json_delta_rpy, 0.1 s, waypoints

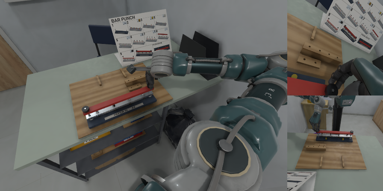R 375 -416 908, 1 0 -100, 75 -66 1, 19, tips 13 29 124, 25 63 125, 6 63 125, -10 43 56, -22 42 51. Base. Camera 102 -63 1345, 44 -48 -76, -75 -67 0

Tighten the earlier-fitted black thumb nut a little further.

{"arm": {"position": {"x": 1.3, "y": -0.2, "z": -0.6}, "rotation": {"roll": 0.0, "pitch": 0.2, "yaw": -17.8}, "grip": 0.05, "thumb": {"thumb_x": 14.1, "thumb_y": 31.0, "thumb_z": -13.0}, "index": {"index_x": -3.5, "index_y": -15.9, "index_z": -5.8}, "middle": {"middle_x": -0.9, "middle_y": -14.2, "middle_z": -6.9}, "ring": {"ring_x": -0.4, "ring_y": -0.5, "ring_z": 0.3}, "little": {"little_x": 0.4, "little_y": 0.0, "little_z": 0.1}}, "base": {"forward": 0.1, "left": 0.2, "turn_left": 0.0}}
